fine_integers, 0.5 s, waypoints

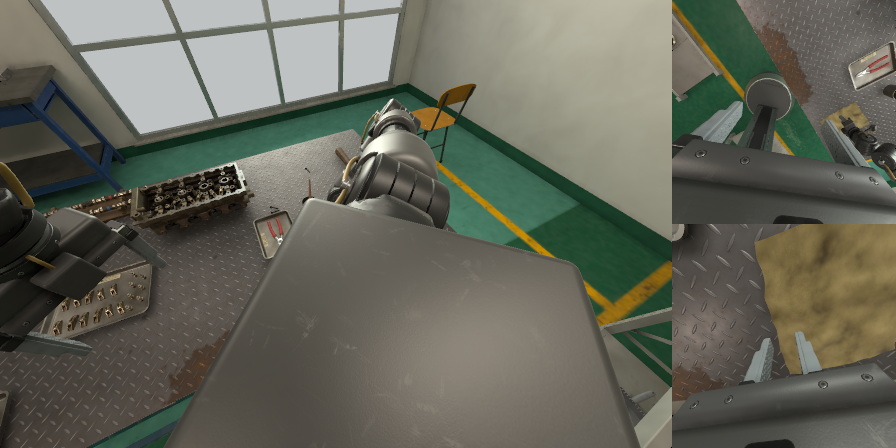R 202 -476 75, 1 0 -100, -65 -76 0, 32. L 379 -76 533, 0 0 -100, 0 -100 0, 110. Camera 74 -71 832, 20 -58 -79, -95 -32 0
20184,-47639,7538,-29456,10847,-85,3171,37946,-7602,53279,-31409,-1,3,11000

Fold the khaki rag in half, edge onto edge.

20666,-47513,1381,-29459,10856,-85,3171,37946,-7620,53271,-31412,3,-3,11000
